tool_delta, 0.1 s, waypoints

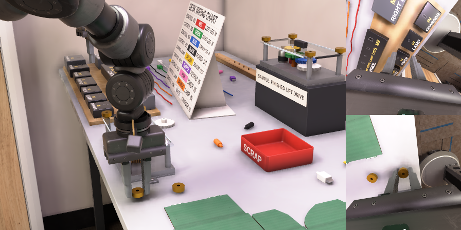R -85 447 796, 0 100 0, -94 0 -33, 25. L -240 318 1390, 0 100 0, -81 0 -59, 35. Base. Camera 1272, -1 35 94, 100 3 0

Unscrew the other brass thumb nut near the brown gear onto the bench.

R500500500500500500496 L500500500 B500500499
